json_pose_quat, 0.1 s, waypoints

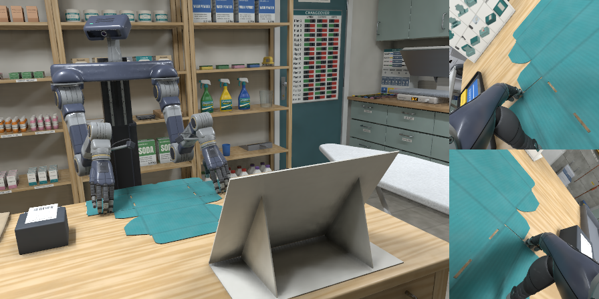R 543 -132 885, -20 -12 -97, 98 0 -20, 96, tips 15 -12 123, 21 106 124, 5 106 125, -13 107 122, -28 104 102. L 544 256 886, -20 12 -97, -98 0 20, 96, tips 15 13 122, 21 -107 124, 4 -107 125, -13 -107 121, -28 -105 102. Base. Camera 1773 -190 1347, -90 36 -25, 38 92 -3
{"right": {"position": [0.543, -0.132, 0.885], "rotation": [0.028, -0.697, -0.708, 0.113], "gripper": 0.096, "thumb": [0.015, -0.012, 0.123], "index": [0.021, 0.106, 0.124], "middle": [0.005, 0.106, 0.125], "ring": [-0.013, 0.107, 0.122], "little": [-0.028, 0.104, 0.102]}, "left": {"position": [0.544, 0.256, 0.886], "rotation": [0.028, 0.699, -0.705, -0.114], "gripper": 0.096, "thumb": [0.015, 0.013, 0.122], "index": [0.021, -0.107, 0.124], "middle": [0.004, -0.107, 0.125], "ring": [-0.013, -0.107, 0.121], "little": [-0.028, -0.105, 0.102]}, "base": [0.000, 0.000, 0.000]}

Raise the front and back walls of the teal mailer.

{"right": {"position": [0.518, -0.153, 0.885], "rotation": [0.032, -0.700, -0.704, 0.114], "middle": [0.004, 0.106, 0.125]}, "left": {"position": [0.520, 0.234, 0.884], "rotation": [0.031, 0.698, -0.706, -0.117], "thumb": [0.015, 0.013, 0.123], "index": [0.022, -0.104, 0.125], "middle": [0.004, -0.108, 0.124], "ring": [-0.013, -0.108, 0.121]}}
